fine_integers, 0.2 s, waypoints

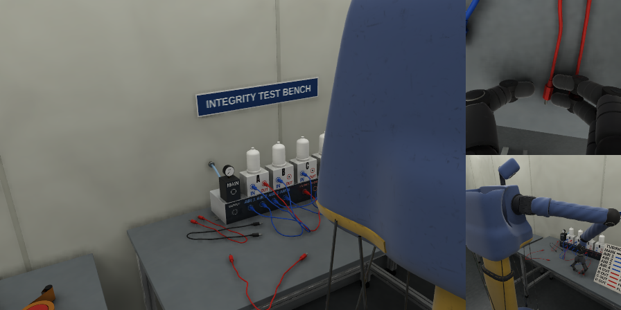R 446 -488 7, -14 -1 -99, 5 -100 0, 24, tips 0 -24 159, 15 23 160, -15 23 160. Base. Camera -361 719 799, 79 -52 -32, -57 -82 -6
44581,-48767,716,31250,734,-2182,2428,0,-2404,15882,1517,2273,15995,-1517,2275,15965,0,0,0

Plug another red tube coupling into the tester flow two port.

44550,-48328,97,31341,764,-2193,2424,0,-2410,15877,1517,2266,16010,-1517,2297,16014,5,4,2
